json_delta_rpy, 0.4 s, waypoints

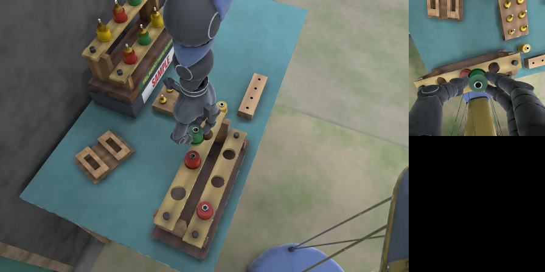R 612 -127 272, 0 -1 -100, -27 -96 1, 28, tips 0 -26 176, 15 25 178, -15 25 178. Base. Camera 425 231 944, 20 -46 -86, -90 -43 2

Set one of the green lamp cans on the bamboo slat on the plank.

{"arm": {"position": {"x": -77.9, "y": 29.7, "z": -36.7}, "rotation": {"roll": -0.5, "pitch": 0.8, "yaw": 10.7}, "grip": 0.09, "thumb": {"thumb_x": 0.0, "thumb_y": 20.9, "thumb_z": -8.2}, "index": {"index_x": 0.0, "index_y": -18.7, "index_z": -6.1}, "middle": {"middle_x": 0.0, "middle_y": -17.8, "middle_z": -6.0}}}
